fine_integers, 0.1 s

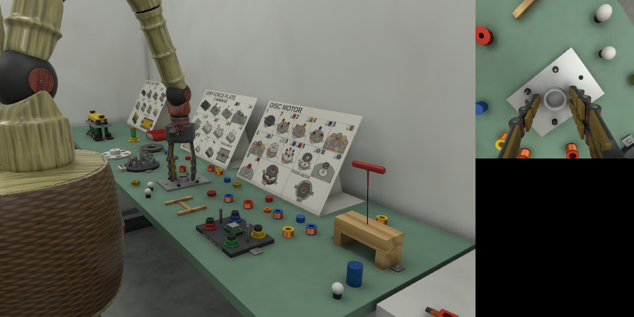R 452 283 32, 0 0 -100, -86 50 0, 55. Base. Camera 98 -934 449, 40 87 -28, 91 -42 -1
45159,28291,3181,-15658,27221,0,5512,0,0,0

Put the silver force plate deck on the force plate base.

45176,28293,3045,-15592,27176,42,1508,2,-5,1
